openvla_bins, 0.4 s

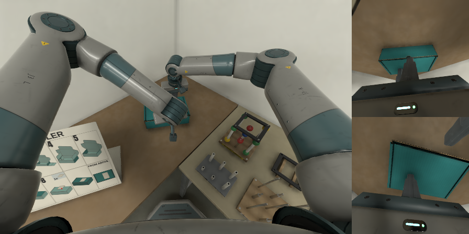R -11 -80 760, -4 53 85, -97 20 -16, 0. L -44 10 650, -15 10 98, -97 20 -17, 0. Base. Head -2 50. Camera 624, 0 -64 -77

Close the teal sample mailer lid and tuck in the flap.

128 128 128 128 128 128 5 128 128 128 128 128 128 1 128 128 128 128 128
